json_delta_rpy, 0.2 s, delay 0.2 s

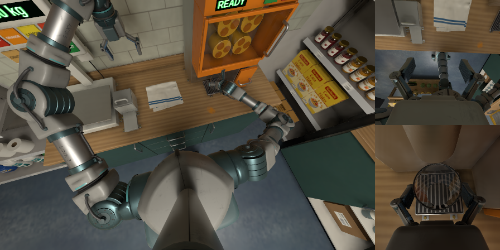R 597 -379 74, 79 0 -61, 0 -100 0, 96. L 528 97 448, 0 0 -100, 0 -100 0, 96. Base. Head -16 69. Camera 51 -18 808, 35 -10 -93, -27 -96 0

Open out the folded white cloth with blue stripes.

{"right": {"position": {"x": -33.4, "y": 0.0, "z": 14.5}, "rotation": {"roll": 0.1, "pitch": 0.3, "yaw": 0.2}}, "left": {"position": {"x": -7.9, "y": -5.0, "z": -32.0}, "rotation": {"roll": -0.1, "pitch": 0.2, "yaw": 0.2}, "grip": 0.85}}
